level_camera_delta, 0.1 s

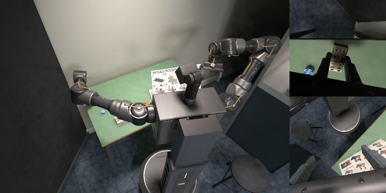R 417 851 887, -3 98 -21, -99 0 14, 110. L -446 1205 974, 0 100 1, -27 0 96, 30. Base. Camera 2022, 1 76 65, 100 -1 0

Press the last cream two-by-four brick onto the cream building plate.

R501501503500500500500 L501500502500500500470 B459499517
